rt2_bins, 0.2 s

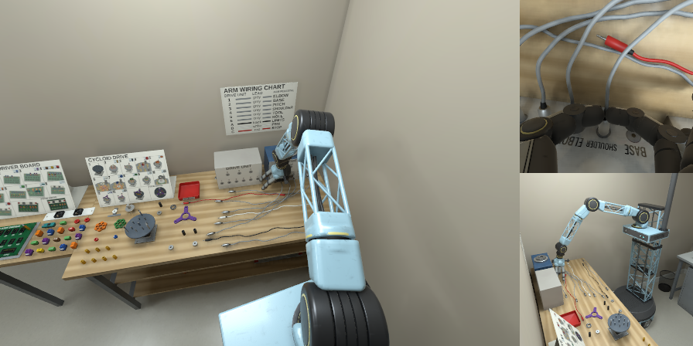R 868 -241 52, 20 -12 -97, 13 99 -10, 1, tips 0 -15 159, 30 117 163, 0 9 160, -30 118 163. Base. Camera 16 178 1075, 67 -22 -71, -31 -95 0

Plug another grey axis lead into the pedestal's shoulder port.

0 125 128 126 128 128 128 240 128 122 129 128 132 124 128 138 130 128 133 124 128 128 128
